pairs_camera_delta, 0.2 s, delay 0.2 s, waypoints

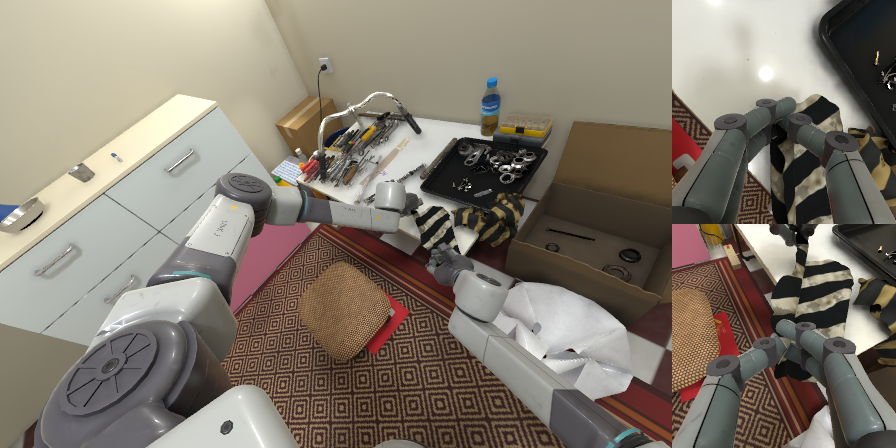R 289 93 750, 0 -21 98, 85 -52 -11, 0, tips 0 -3 145, 12 1 147, -12 4 145. L 264 -53 902, 51 9 85, 80 -42 -43, 0, tips 0 1 144, 12 3 145, -12 -3 148. Camera 1122, -36 -60 -71

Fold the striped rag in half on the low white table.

R: position x=+14 y=-5 z=-1 rotation rx=+0.2 ry=-1.9 rz=+9.3 grip=+1 thumb thumb_x=+0 thumb_y=+19 thumb_z=-11 index index_x=+0 index_y=-17 index_z=-9 middle middle_x=+0 middle_y=-10 middle_z=-5 | L: position x=+13 y=-5 z=-2 rotation rx=-0.8 ry=-6.3 rz=+1.5 thumb thumb_x=+0 thumb_y=-17 thumb_z=-10 index index_x=+0 index_y=+11 index_z=-6 middle middle_x=+0 middle_y=+18 middle_z=-10
